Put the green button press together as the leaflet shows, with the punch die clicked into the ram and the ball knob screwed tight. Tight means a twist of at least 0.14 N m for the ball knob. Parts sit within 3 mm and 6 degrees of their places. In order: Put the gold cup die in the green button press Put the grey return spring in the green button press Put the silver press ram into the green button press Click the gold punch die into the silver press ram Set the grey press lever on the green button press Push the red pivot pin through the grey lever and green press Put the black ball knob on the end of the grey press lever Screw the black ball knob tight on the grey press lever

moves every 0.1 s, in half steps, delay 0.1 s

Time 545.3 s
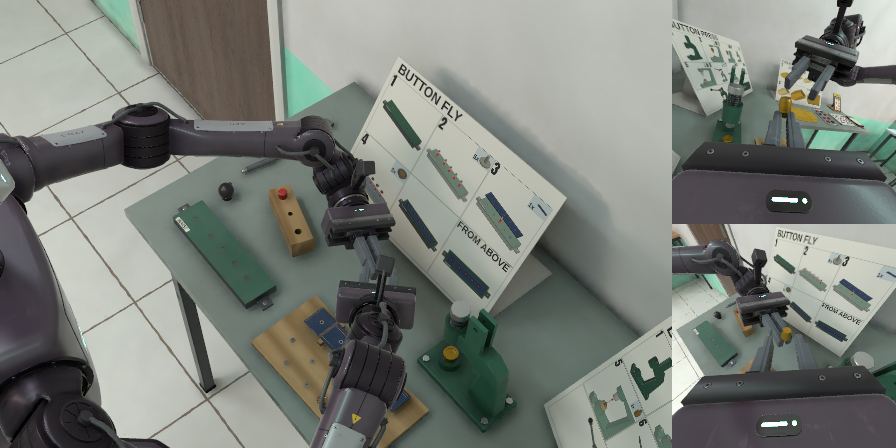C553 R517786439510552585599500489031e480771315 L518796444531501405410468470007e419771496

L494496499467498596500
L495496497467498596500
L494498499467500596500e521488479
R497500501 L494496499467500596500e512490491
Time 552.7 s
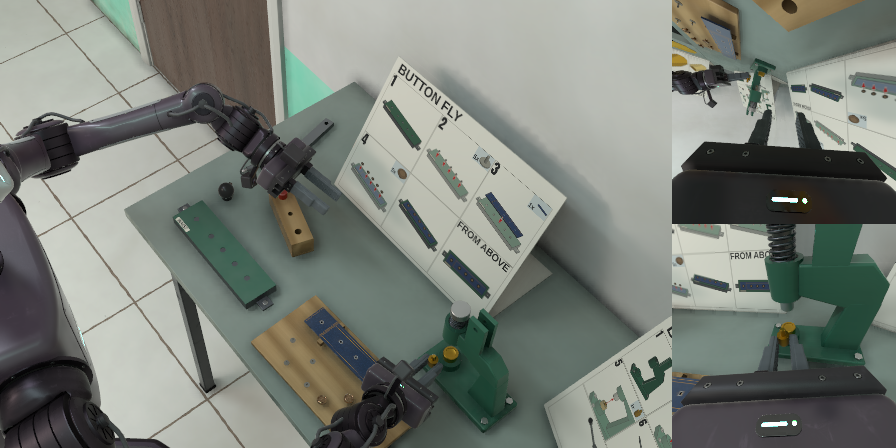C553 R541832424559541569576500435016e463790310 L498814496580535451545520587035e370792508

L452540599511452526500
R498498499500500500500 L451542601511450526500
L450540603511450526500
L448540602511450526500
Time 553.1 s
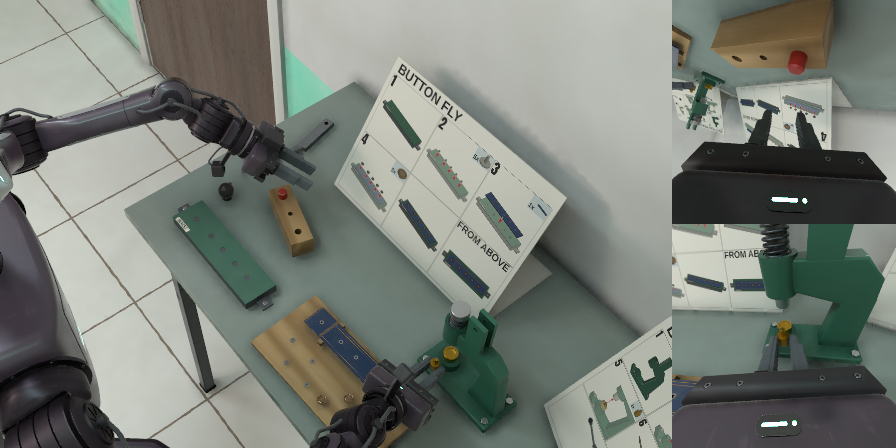C553 R542833423561541568575500433016e463790310 L488823518583554485506518598035e358790509

L448538597511452526500
L450536591510454524500
L456530579509460521500
L464524560506470517500
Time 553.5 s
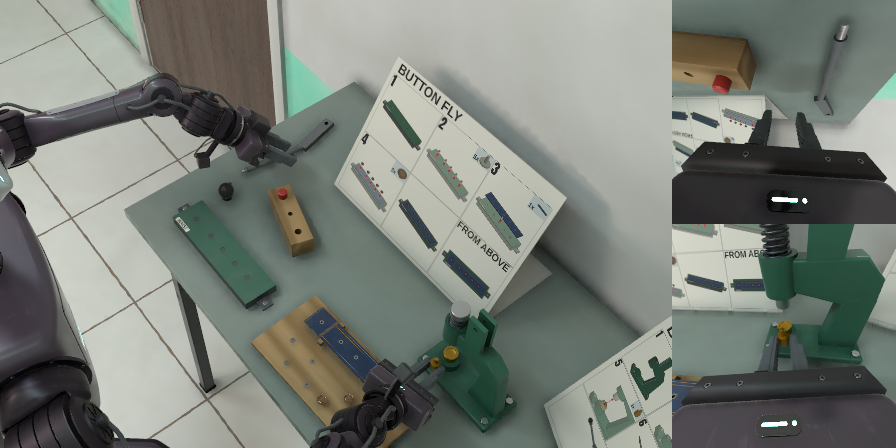C553 R542833423561541568575500433016e463790310 L477832541570569518467508594035e354788510

L477512538505480512500
L486506517503488506500
L492504507
L496502503
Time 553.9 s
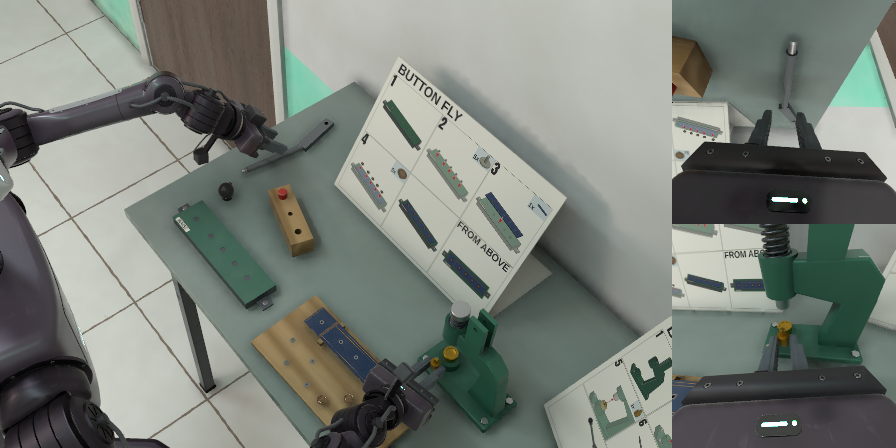C553 R542833423561541568575500433016e463790310 L471835550559574532452501588035e355788510

hold
hold
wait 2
R499498497
L502498497
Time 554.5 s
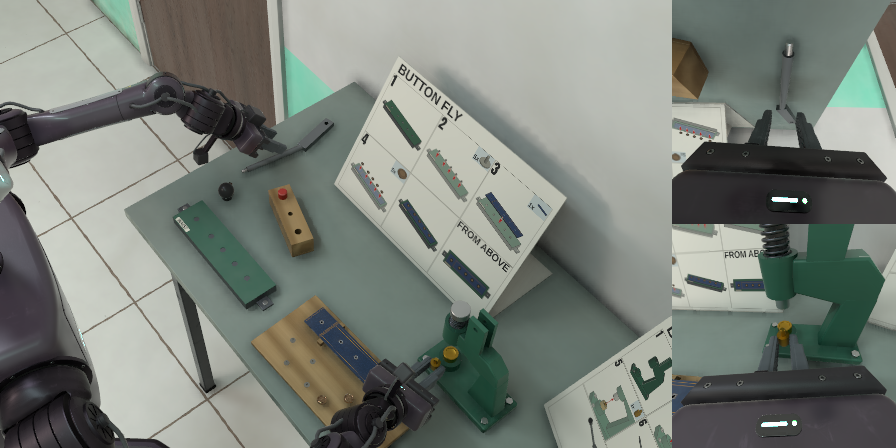C553 R542833423561541568575500434016e463790310 L471836551559574532451500587035e355788510

R500500496 L504498497
hold
hold
R500498500
R506496506
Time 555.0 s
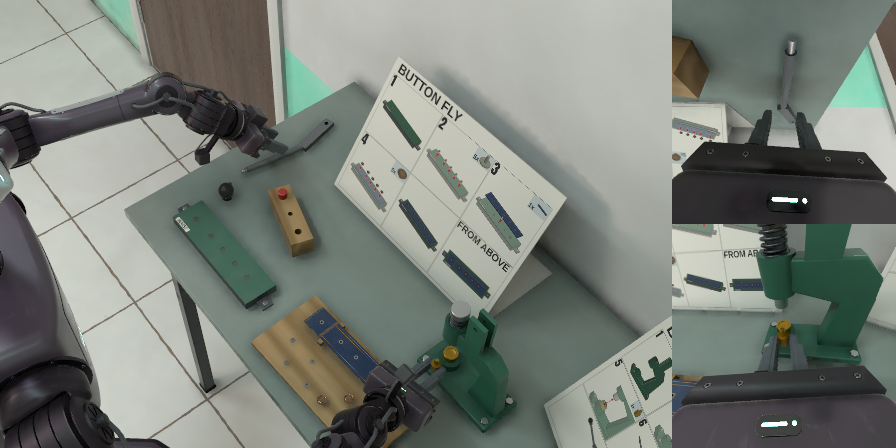C553 R542833423561541568575500434016e463790310 L472836551559574532451500587035e356788510

R515496515
R521496523
R524498527
R521496523
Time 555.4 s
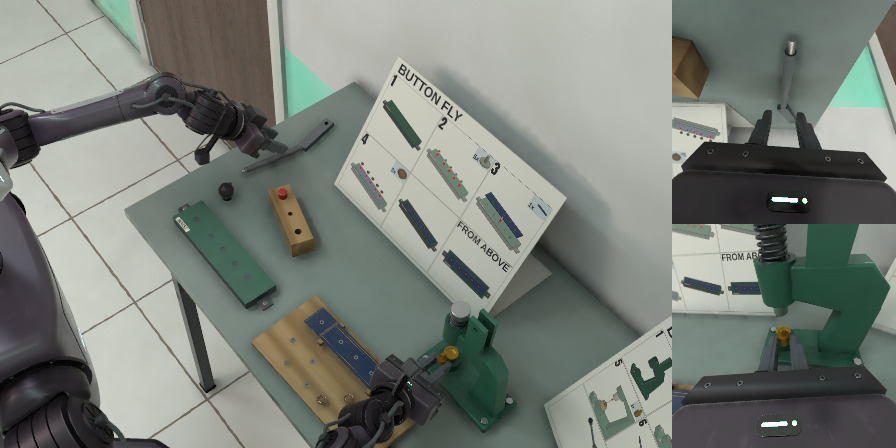C553 R545833426561541568575500433016e465791313 L472836551559574532451500587035e356788510

R515494518
R508494511
R504494505
R502492501
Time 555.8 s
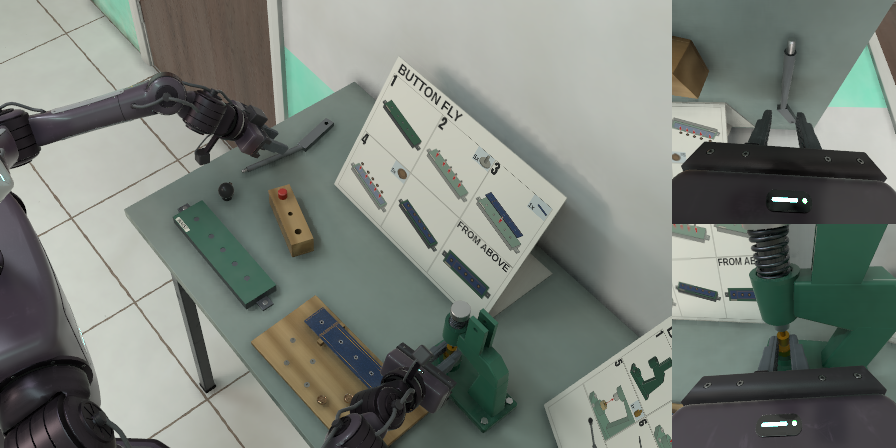C553 R549832431561541568575500434016e467793318 L472836551559574532451500587035e356788510

R499488497
R499486497
R499488497
R499490497504500497500
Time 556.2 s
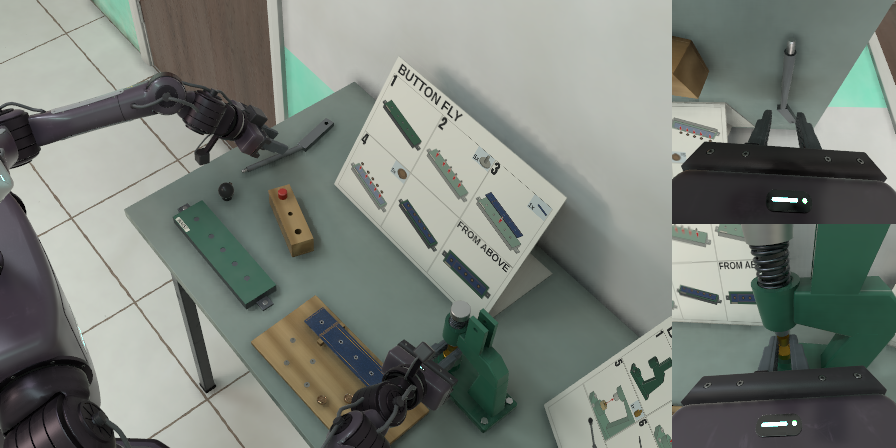C553 R550830431561541568575500434016e467792318 L472836551559574532451500587035e356788510

R499490497505500496500
R499490497506500494500
R499488497
hold
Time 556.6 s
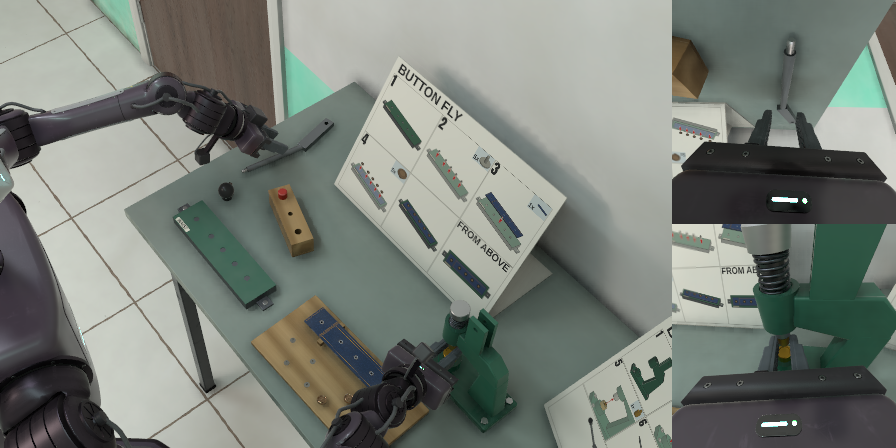C553 R550829431561538569575500434016e467792318 L472836551559574532451500587035e356788510

R499492497500500500500e499506506
R499496497498502503500
R497500496495502504500
hold
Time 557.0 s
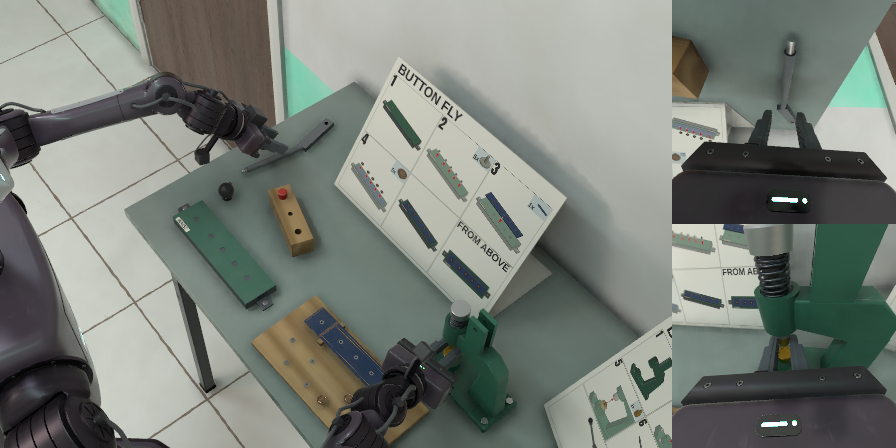C553 R550829431561539569575500433016e467793318 L472836551559574532451500587035e356788510

hold
hold
R499498497500500500515
R499498497500500500507
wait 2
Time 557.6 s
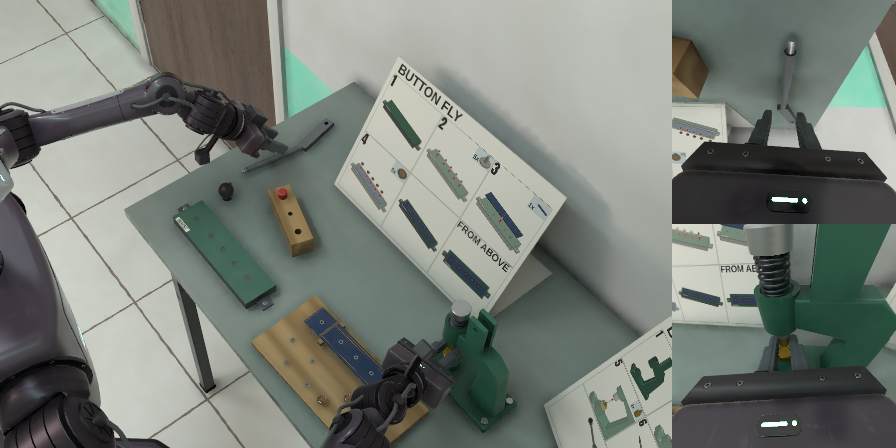C553 R550829431561541568575499433016e467793318 L472836551559574532451500587035e356788510

hold
hold
R498500499
hold
R497498498
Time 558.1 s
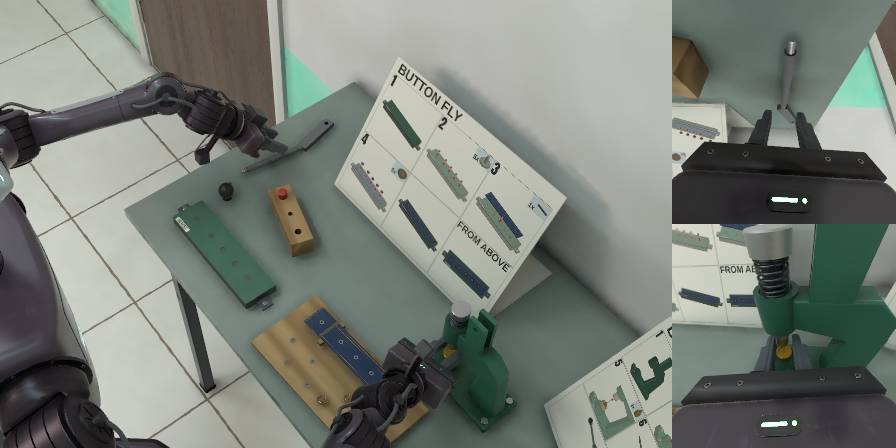C553 R550829431561541568574499433023e467793318 L472836551559574532451500587035e356788510

R492496493
R485490482
R476482469
R468476464
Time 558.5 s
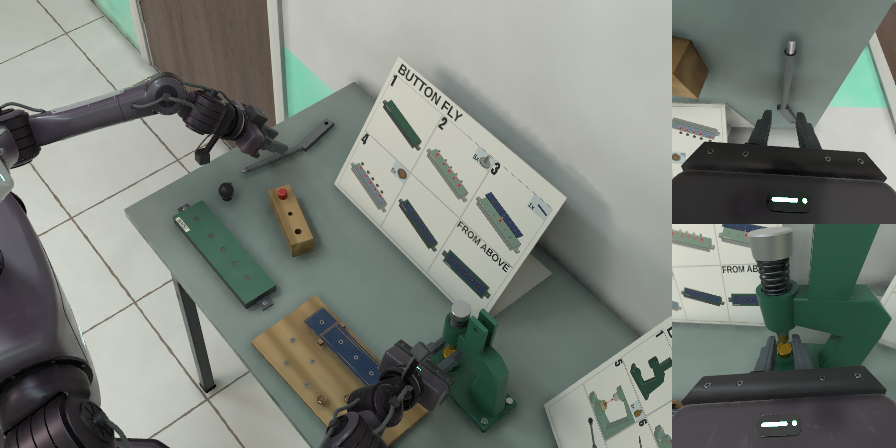C553 R548827428561541568574499433023e466792316 L472836551559574532451500587035e356788510

R468478464
R474482472
R486490483
hold
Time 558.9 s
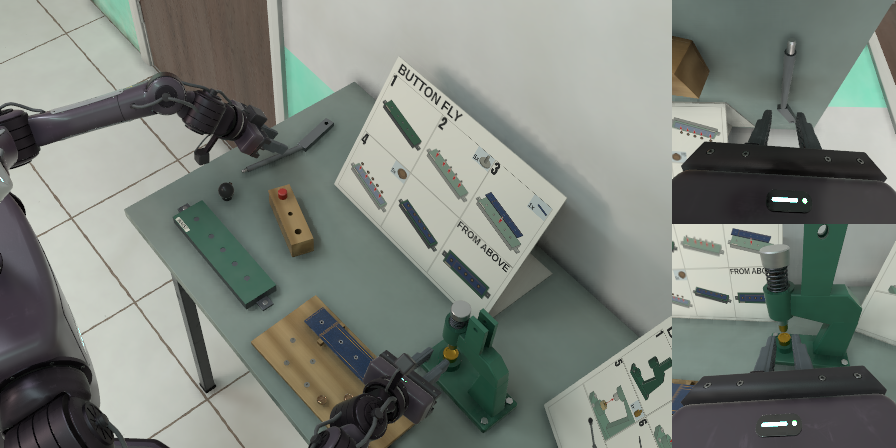C553 R541823422561541568575499433023e464787307 L472836551559574532451500587035e356788510

R499498497
hold
hold
L502502501500498500500
L509512505
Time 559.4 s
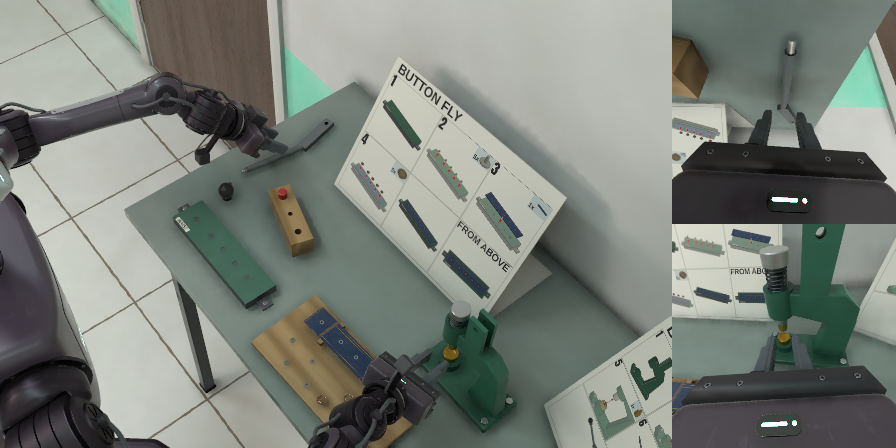C553 R541823421561541568575499433023e463786306 L472836551559574532451500587035e356788510

L520524509
L525530512
L524528511
L520524509502498501500
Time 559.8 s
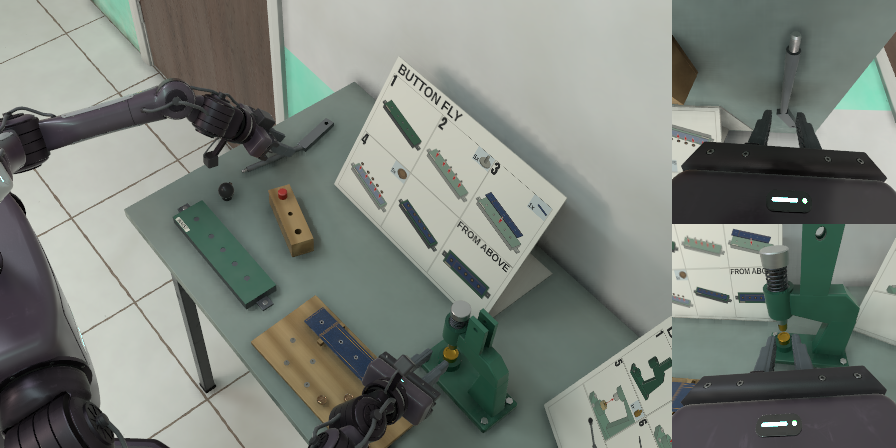C553 R541823421561541568574499433023e463786306 L476841553558574533451500587035e361790509

L512516507
L505506503500500500500
hold
L498500499
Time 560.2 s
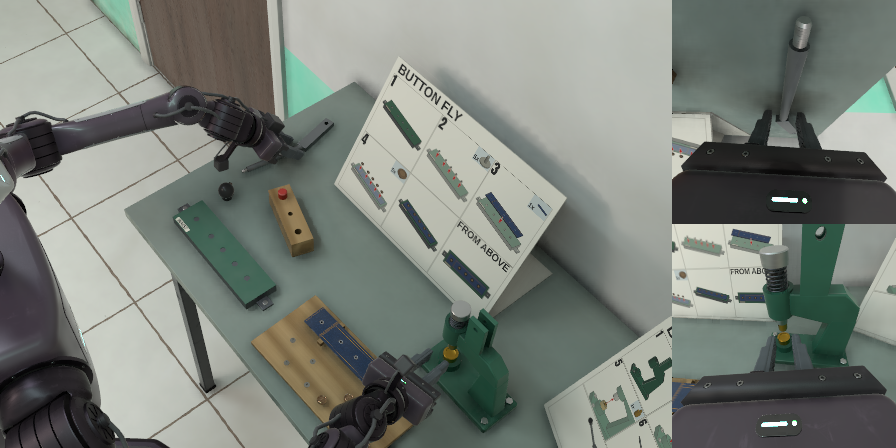C553 R541823421561541568575499433023e463786306 L479845555558575533450500587035e365792508

L498500499500500500466
R498498499
hold
hold
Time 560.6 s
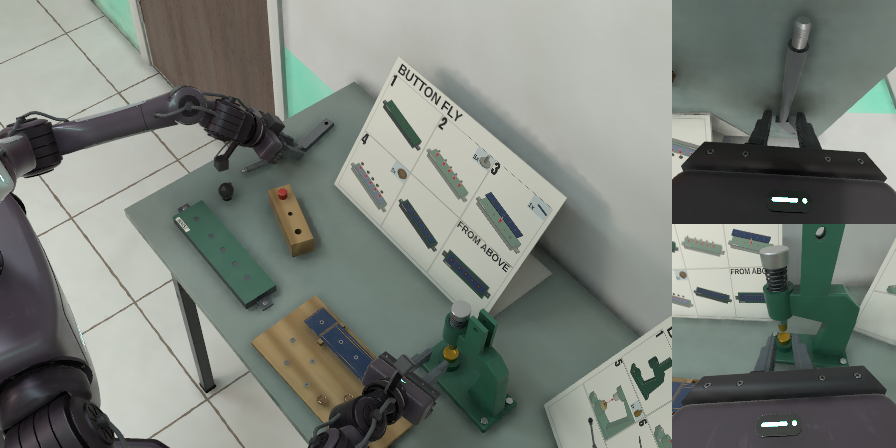C553 R541823421561541568575499433023e463786306 L479845555558575533450500587031e365792508

hold
hold
L499496497
L499490497
L497480498
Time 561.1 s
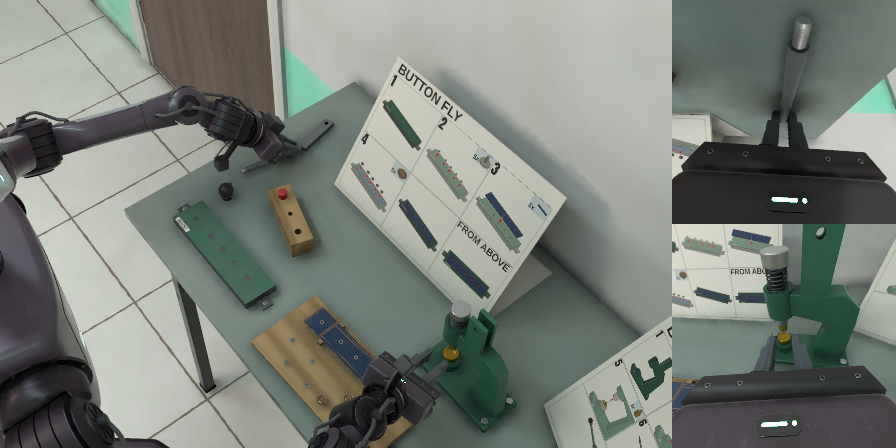C553 R541823421561541568575499433023e463786306 L479845555558575533450500587011e365792508

L495462497
L491448495
L486440492e489482512
L481444489
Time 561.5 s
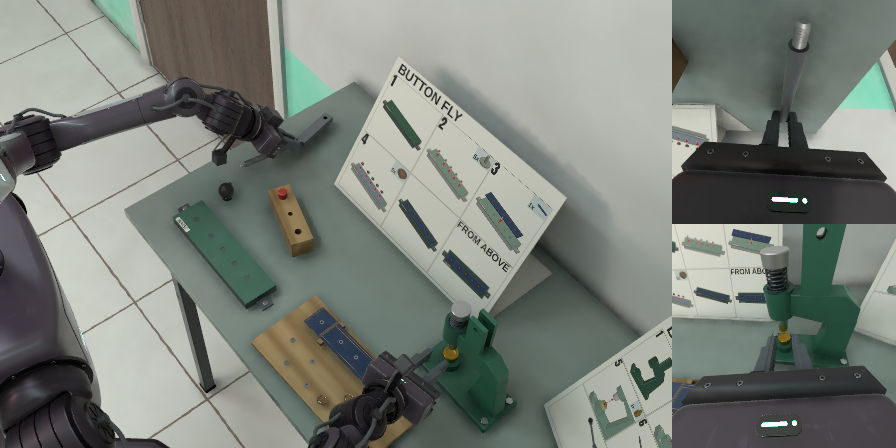C553 R541823421561541568575499433023e463786306 L478839554557575533450500587011e364791509

L484462491
L492480493
L497490498
L498494499501500498500
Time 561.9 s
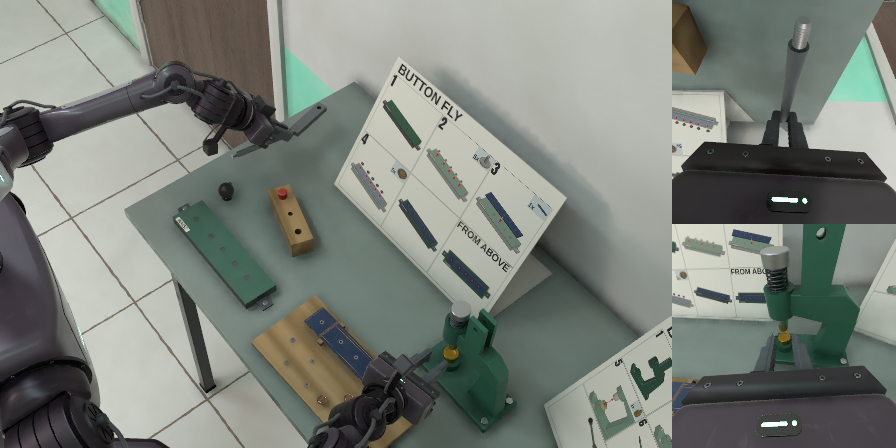C553 R541823421561541568575499433023e463786306 L476831552557575533450500587011e361788511

hold
hold
hold
hold
R486500508500494500500
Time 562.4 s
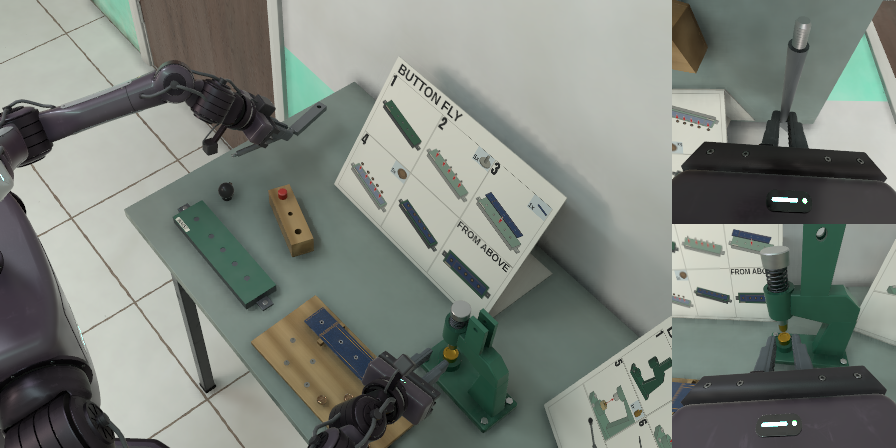C553 R541823421561541568575499433023e463786306 L476831553558575533450500587011e361788511

R472502521499486502514
R451504539496474503500
R431506558495464502500
R419508576495460502500
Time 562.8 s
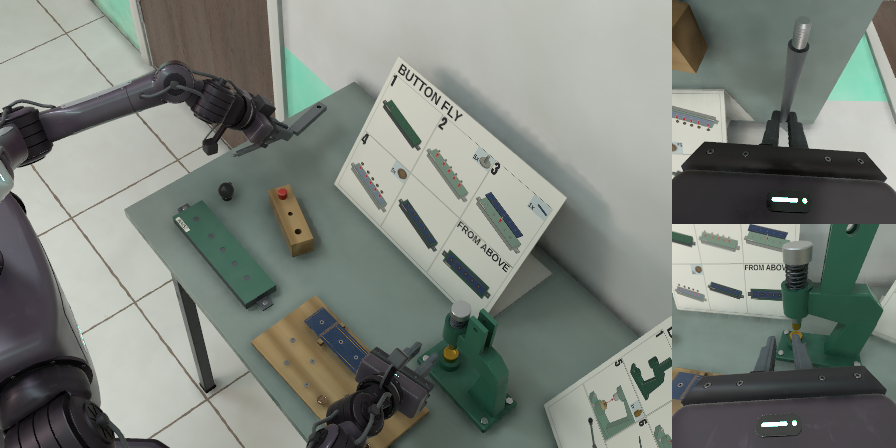C553 R536824426553543573581499442023e464786307 L476831553558575533450500587011e361788511

R413506587494462503500
R416504593495470502500
R421502598496478503500
R424502600496484503500
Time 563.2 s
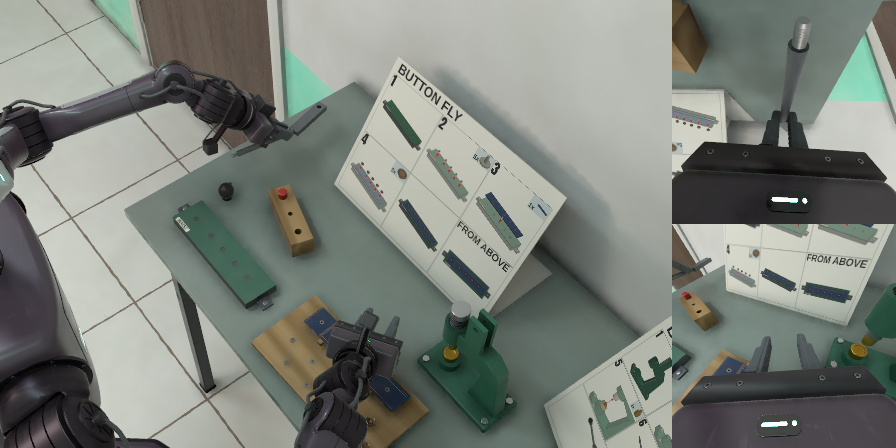C553 R518826445531547583594499466037e468790317 L476831553558575533450500587011e361788511

R426500601497486501500
R426502601497486501500e503530589
R427502599499484502500e502526592
R425502598499484502500e501516594
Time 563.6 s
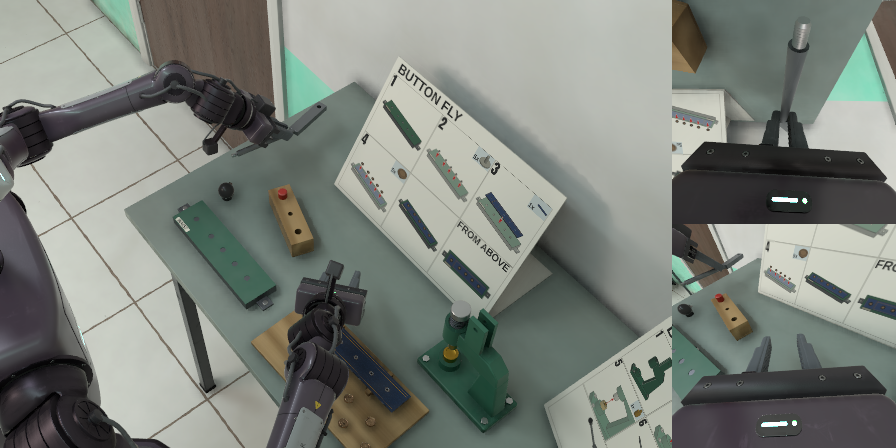C553 R502827469521549585597499477037e471797335 L476831553558575533450500587011e361788511

R427500599497486501500e499510598
R427500599497486501500e493504599
R430500594497486501500
R439498581500488500500
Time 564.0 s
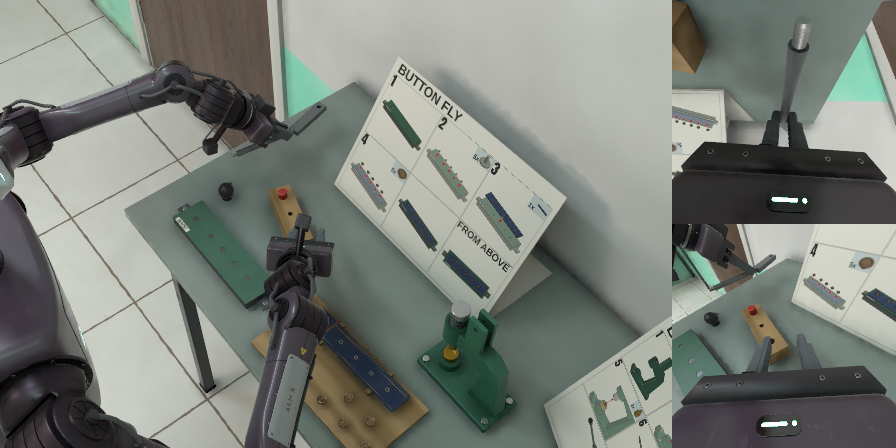C553 R486827491510551586599500488037e470799356 L476831553558575533450500587011e361788511

R452498562500492500500
R467500539500494500500
R481498522500496500500
R491498509
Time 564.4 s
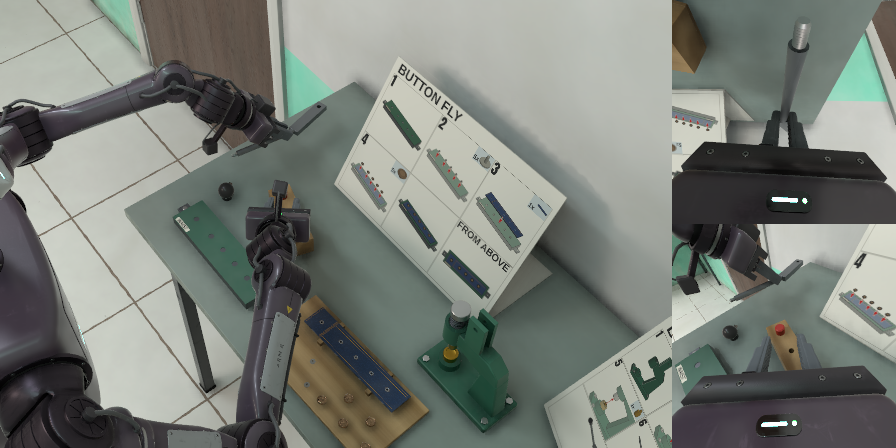C553 R475828507504551586600500496037e468798370 L476831553558575533450500587011e361788511

hold
R499498497
hold
R499498497
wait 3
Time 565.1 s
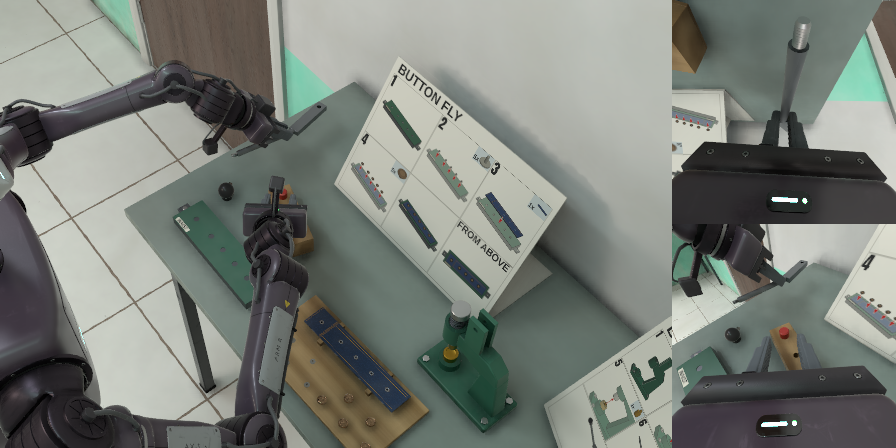C553 R474828508503551586600500496037e468797372 L476831553558575533450500587011e361788511

hold
hold
R500496496
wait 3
R500504504
R499508513
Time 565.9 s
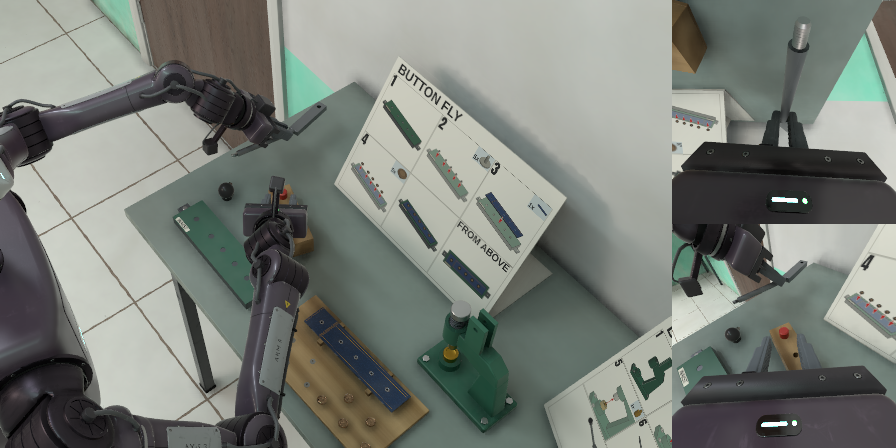C553 R474828508503551586600500496037e468797372 L476831553558575533450500587011e361788511

R498516524500498500500
R499522531
R500520532
R502514526
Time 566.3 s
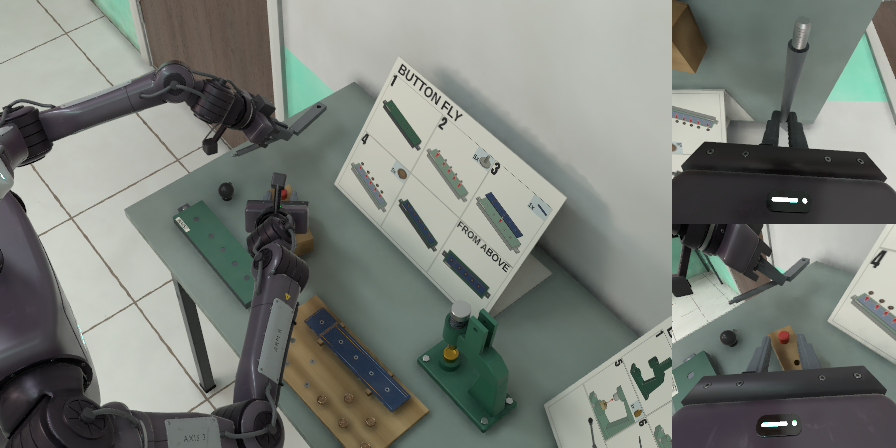C553 R474832515502552586600500497037e466796379 L476831553558575533450500587011e361788511

R498510515
R499504506
R500500500
hold
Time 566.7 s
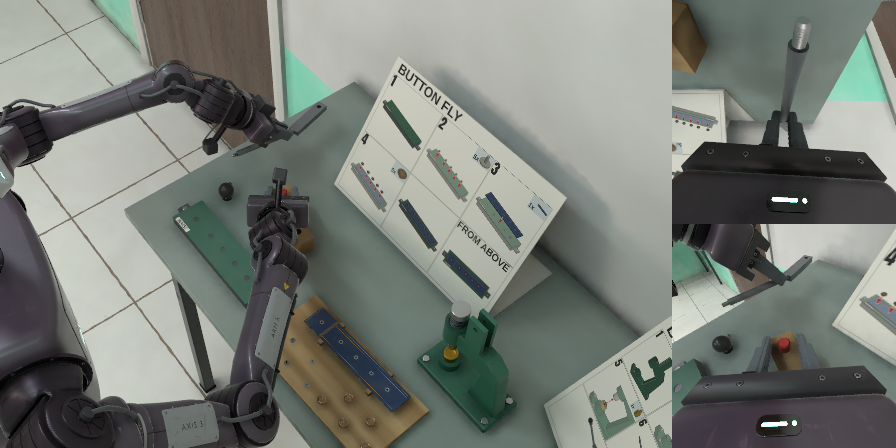C553 R475834518502552586600500497037e465795382 L476831553558575533450500587011e361788511

hold
R499498497500500500464
hold
hold
hold
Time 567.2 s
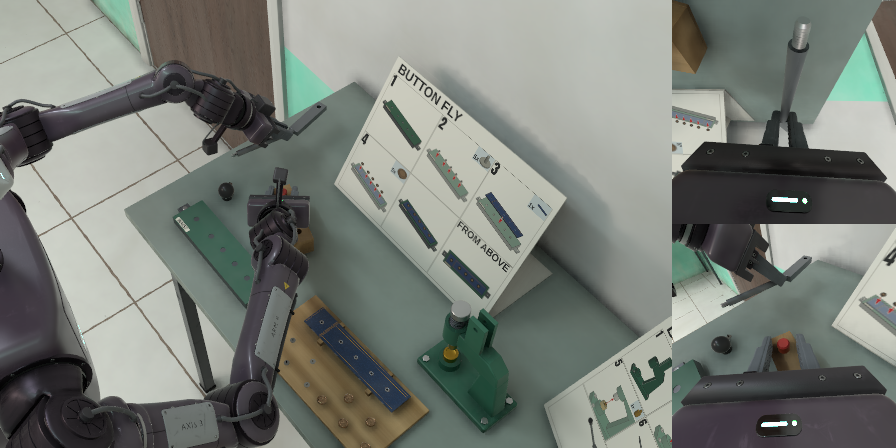C553 R475834518502551586600500497027e465795382 L476831553558575533450500587011e361788511

hold
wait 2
R497492496
R497482496
R499466497
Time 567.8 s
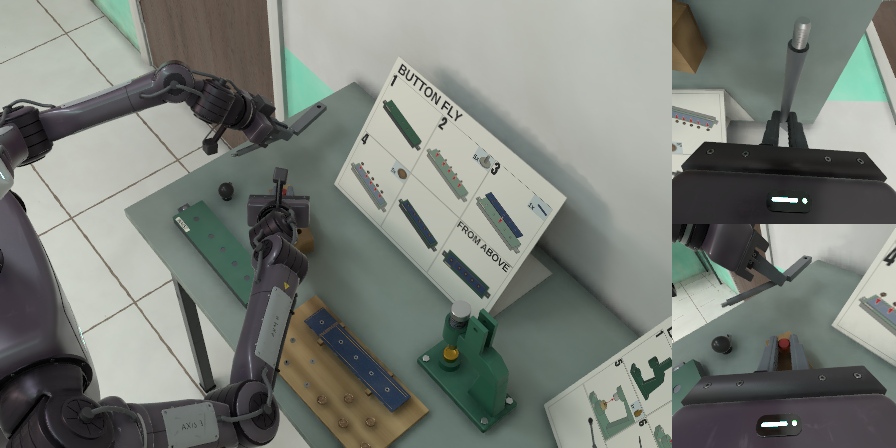C553 R475834518502552586600500497017e465795382 L476831553558575533450500587011e361788511

R499456497e504494505
R499448493e506494501
R499446486e509492496
R501446478
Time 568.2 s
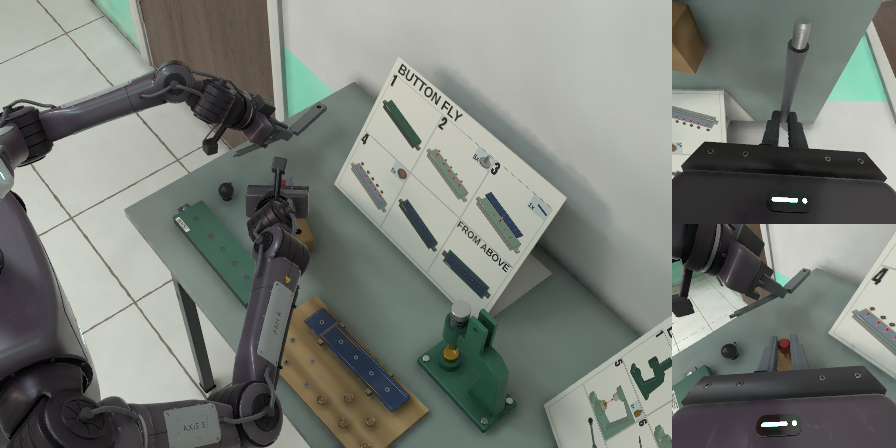C553 R474826518502552586600500497017e466794382 L476831553558575533450500587011e361788511

R498454471
R499468477
R498482487
R498492495
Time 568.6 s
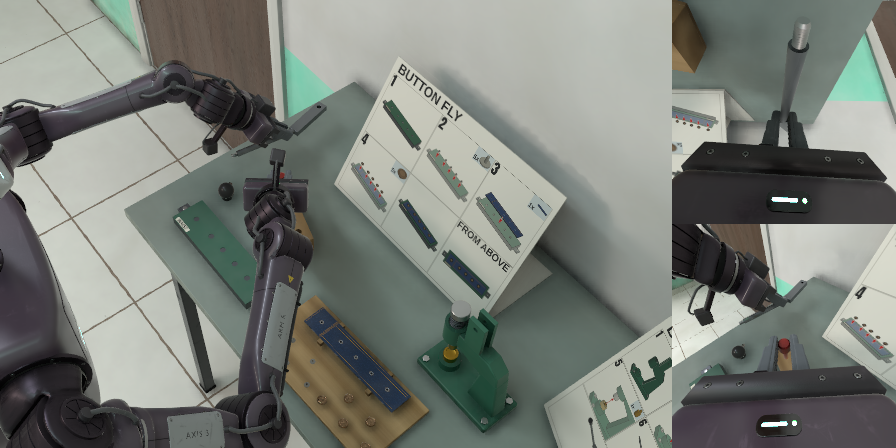C553 R475816513503552586600500497017e469793378 L476831553558575533450500587011e361788511

hold
hold
hold
Re510488503
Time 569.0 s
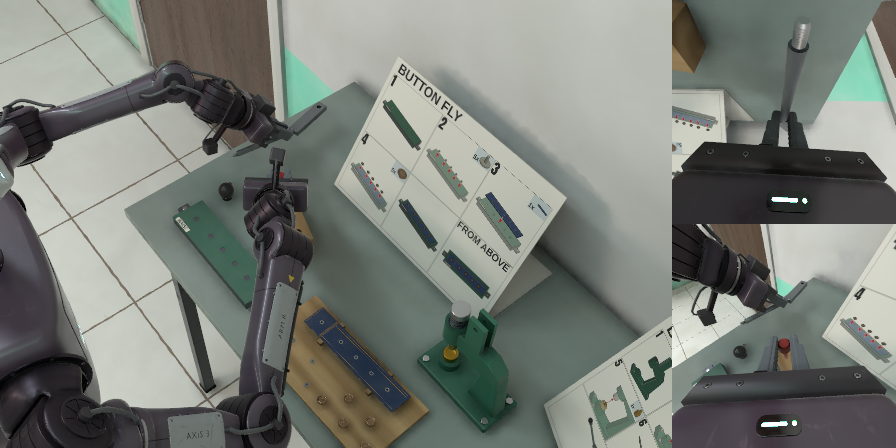C553 R475816513502552586600500497017e469793378 L476831553558575533450500587011e361788511

Re531468501
Re543450501
Re544440504
R497496496e538438505
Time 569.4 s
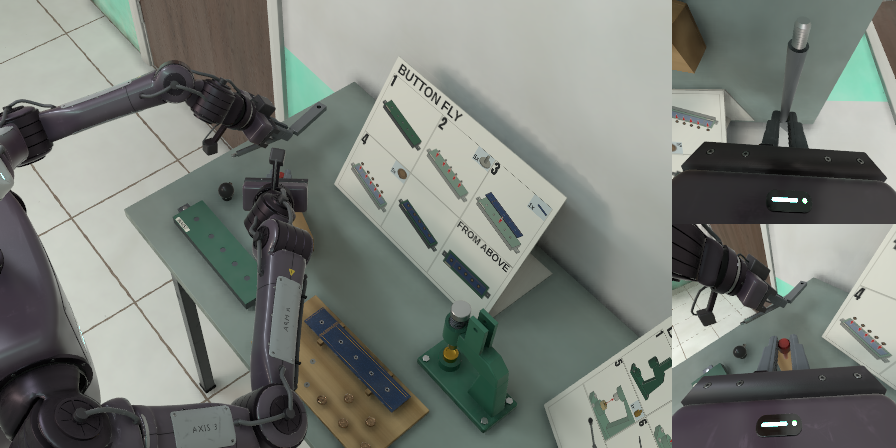C553 R475816513503551586600500497017e475787377 L476831553558575533450500587011e361788511

Re534436509
Re529434514
Re524434515
Re518434517
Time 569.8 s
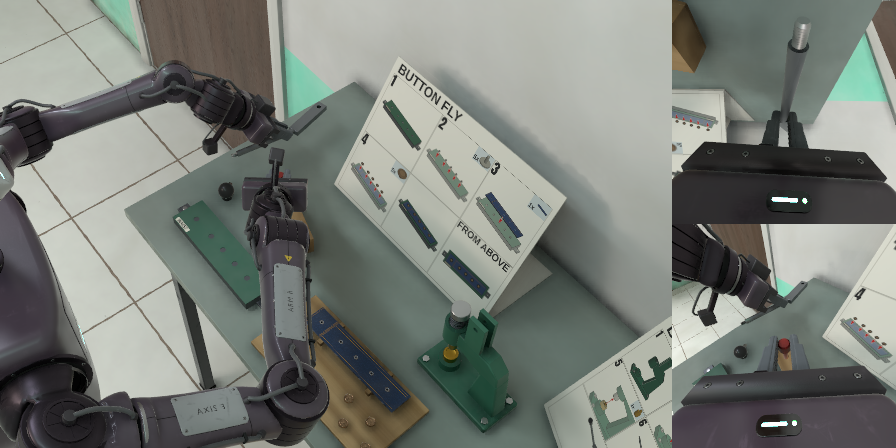C553 R474816513503551586600500497017e483773378 L476831553558575533450500587011e361788511

Re513434518
Re506434526
Re502434526
Re496438528
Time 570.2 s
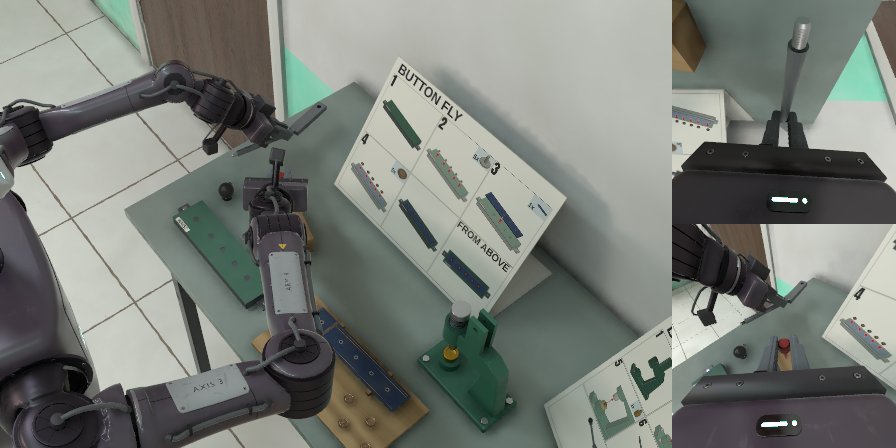C553 R475816513503552586600500497017e486758381 L476831553558575533450500587011e361788511

Re491434529
R500498496e488442530 L498494495503500499500
R508494486501504503500e494464510 L502488485507504499500
R516490470502512508500e509488484 L508482473512508500500
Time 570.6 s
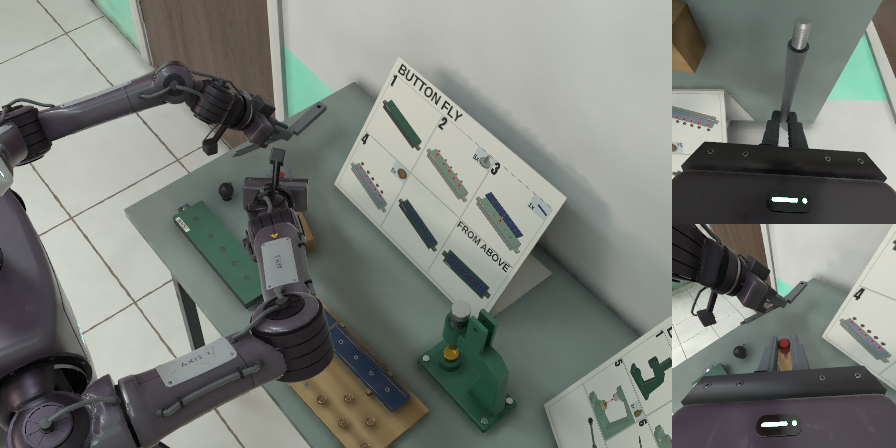C553 R475816513503552586600500497017e485744386 L476831552558574534451499587011e361787511

R534482446503522515500 L515468451522516498500
R546478425505530521500 L524460428532526500500
R558474408509538525500 L529450411541532500500
R562470400510542531500 L532444401544534499500
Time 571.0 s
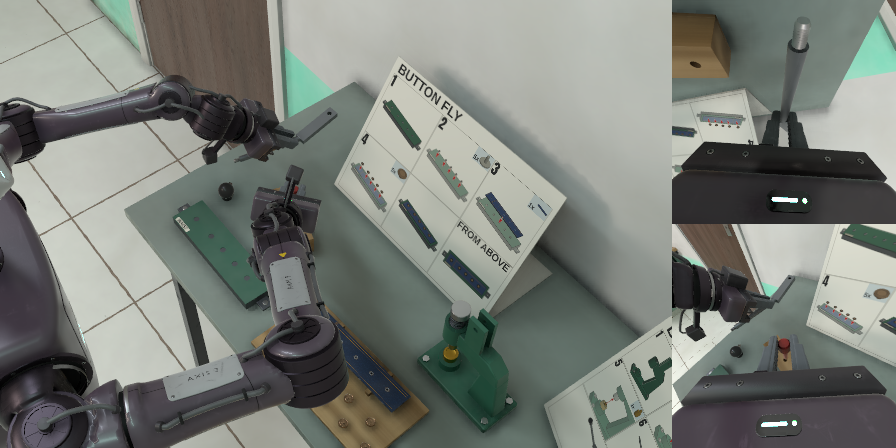C553 R483812500512550586597514478017e490741376 L480824540564567538464482592011e358787511

R566470397511546534500e519500399 L532442397546536500500
R567472395511548534500e511500401 L534442398548536499500
R567472395513548535500e503502399 L535442396547536498500
R570472395515550536500e496506400 L536442394547538498500
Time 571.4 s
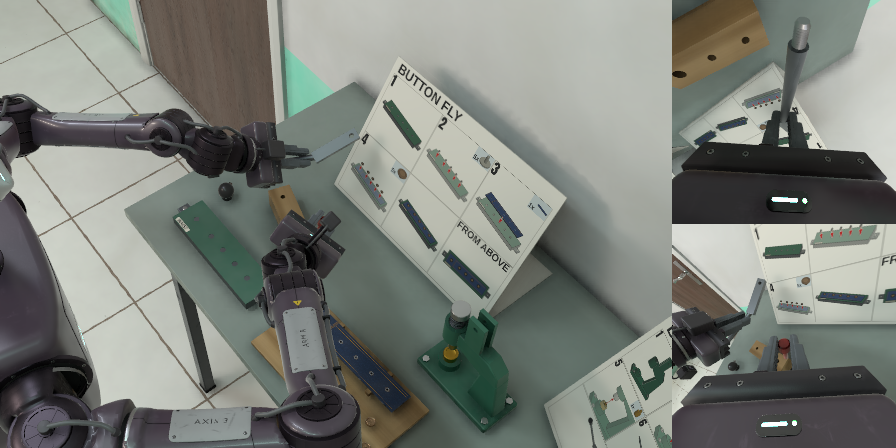C553 R498806477530548583577539450017e494742353 L487812518574553541489450586011e358784513

R570472395516552536500e489506405 L540446394548538499500
R568474394517554539500e485506412 L546454395548538499500
R568476394519558540500e478508419 L558462399548538499500
R567478395522560542500e478504428 L567468404548536499500
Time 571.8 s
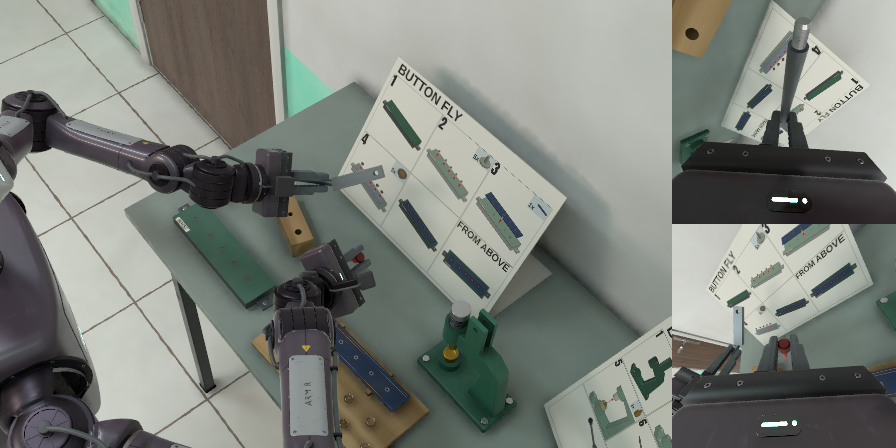C553 R513800454547549573537564433017e492743331 L497801495585540534511423562011e366782514

R563480402525562541500e478500444 L571476405547536498500
R561480410525564541500 L574478404547538498500
R553486420528564541500 L575480406548538499500
R547490428530564542500 L575480406548538499500e585482478
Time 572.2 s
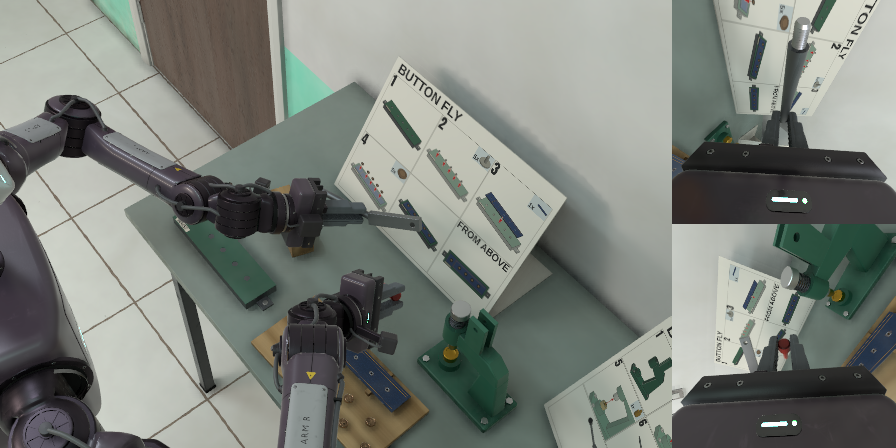C553 R526796433562553557484580443017e487743318 L514797474593529521524406526011e384782512

R542492436531566540500 L574482408547538498500
R535494444530566537500 L569484412544536499500
R528500454530566537500 L555488425537530500500
R526500462531566535500e520492538 L541488443528522499500
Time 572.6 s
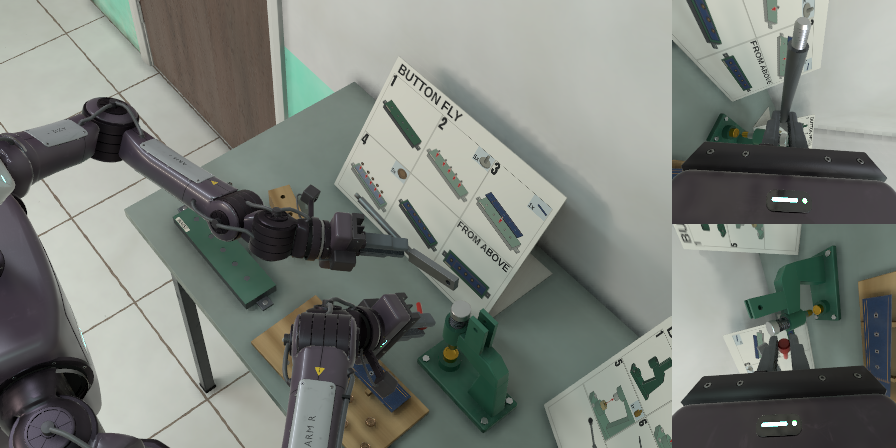C553 R535795420569561538441578482017e486744316 L530794454597525504525404485011e402778507

R519502469532566534500e520488543 L526490466517514498500
R515504474533568532500e516488545 L511494483510508499500
R512506479533568532500e519490547 L502496492
R509506484532564529500e514472544 L499496497500502500500
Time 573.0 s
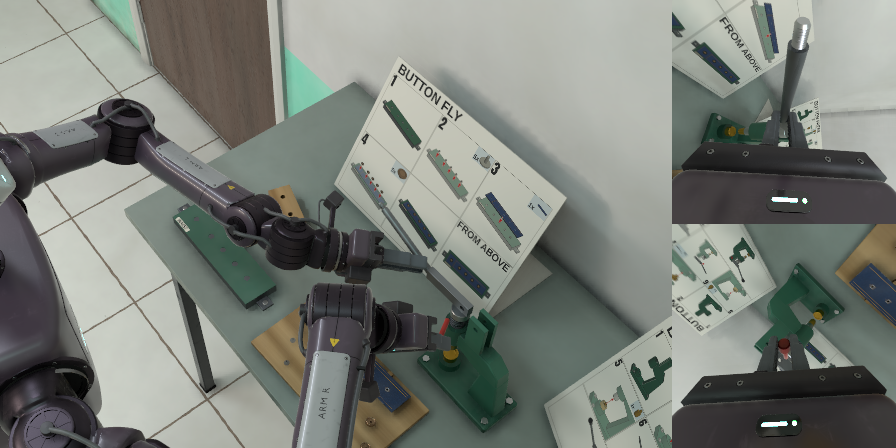C553 R540796412567571520427559535017e489742323 L535793447597525498523407471011e409775503

R507506488526556523500e508458539
R504502489522544519500e506466531
R499500493514528512500e503476520 L497494501499500497500
R499500497508516507500
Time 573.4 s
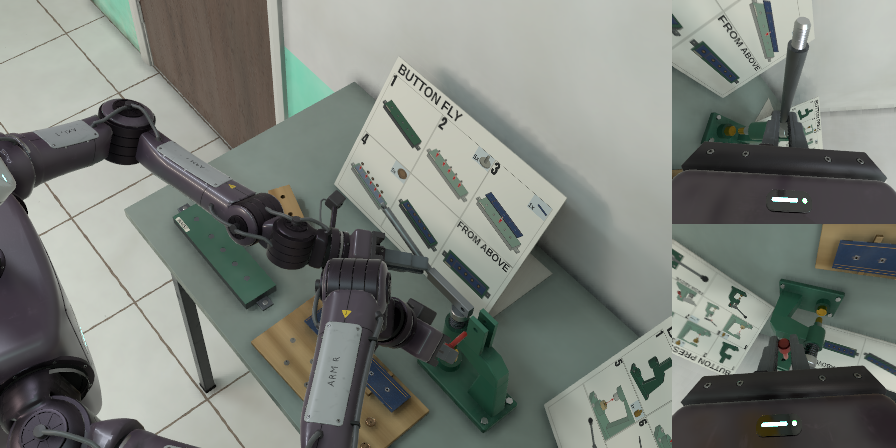C553 R542797410560580509440537571017e491734331 L536793447597525497523407471011e410775503

R498500499503508504500e500486512
R497498501502504501500
Re501492507
hold
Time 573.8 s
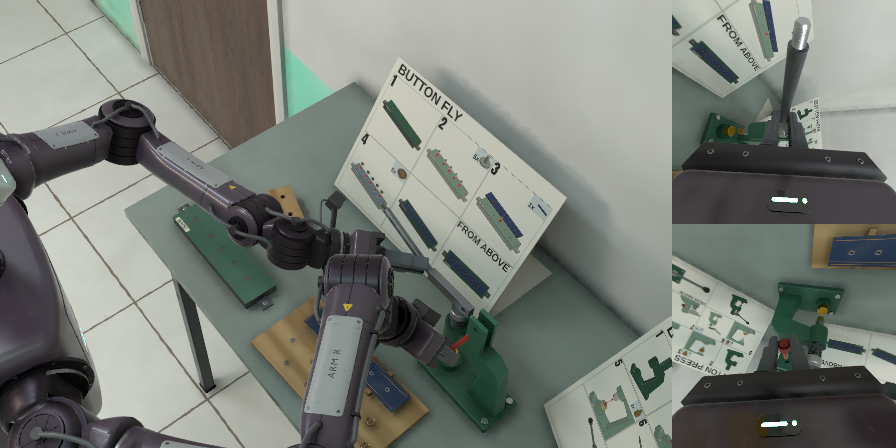C553 R542798410559580508443534574017e491731332 L536793447597524497523407471011e410775503

R496498500
Re500494504
hold
hold
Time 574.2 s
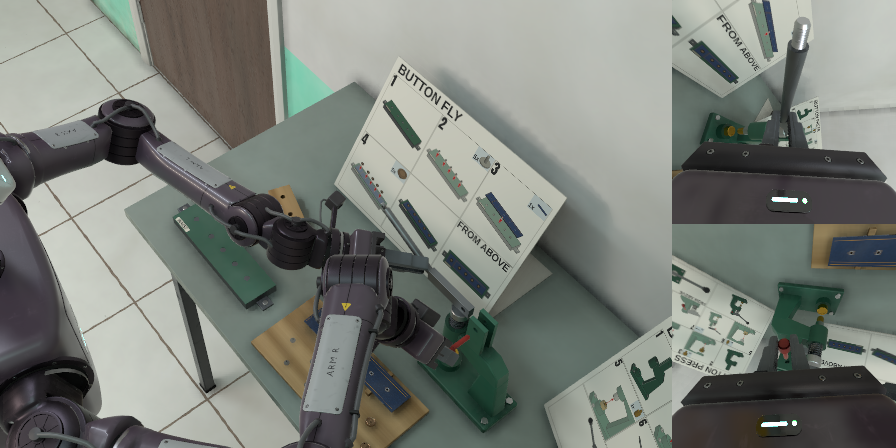C553 R542798409559580508443534574017e491730332 L536793447597524497523407471011e410775503

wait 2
R496498503 L495496502
R495498504 L494496503
R494496503
R495496502
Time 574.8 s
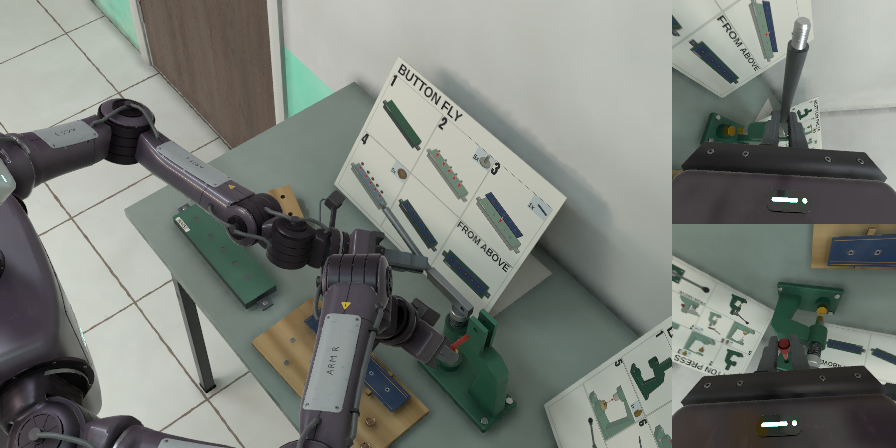C553 R542798410559580508442534574017e491730332 L535793447597524497523407471011e409775503

hold
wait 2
L498498499
L500498496
L502500492500500500500
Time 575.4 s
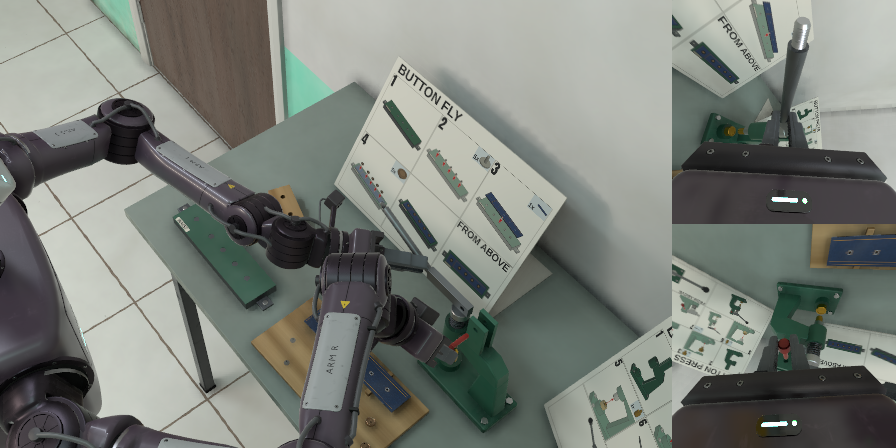C553 R542798410559580508442534574017e491730332 L536793447597524497523407471011e409775503

L504500493
hold
L499496497
hold
